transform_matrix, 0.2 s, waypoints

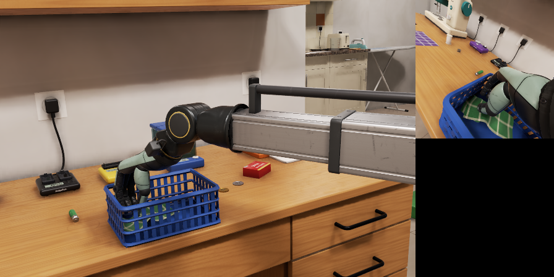R 856 -201 44, 19 9 -98, 92 -37 14, 20, tips 15 29 124, 21 64 125, 4 65 125, -13 65 121. Camera 454 506 376, 30 -92 -24, -95 -30 -5
matrix: 0.345 0.920 0.187 0.856 0.926 -0.366 0.093 -0.201 0.154 0.141 -0.978 0.044; gripper: 0.020; thumb: 0.015 0.029 0.124; index: 0.021 0.064 0.125; middle: 0.004 0.065 0.125; ring: -0.013 0.065 0.121

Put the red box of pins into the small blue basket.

matrix: 0.350 0.933 0.080 0.851 0.932 -0.356 0.072 -0.212 0.096 0.049 -0.994 0.075; gripper: 0.030; thumb: 0.015 0.025 0.124; index: 0.021 0.069 0.126; middle: 0.004 0.069 0.125; ring: -0.013 0.069 0.121
